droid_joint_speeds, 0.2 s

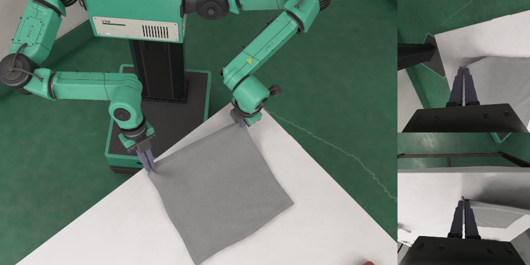R joints 73 22 -83 113 58 -84 51, 456 66 839, 30 21 -93, -62 78 -2, 4. L joints 12 108 -18 139 105 -79 -9, 304 305 838, -15 -3 -99, 77 63 -14, 4. Torso joints 654. Camera 917 233 2104, -41 -3 -91, -9 100 1

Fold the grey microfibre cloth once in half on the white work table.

[-0.03, 0.39, 0.05, 0.63, -0.03, -0.11, 0.19, 0.95, 0.20, 0.14, -0.01, 0.29, 0.29, -0.04, 0.17, 0.95, 0.001]
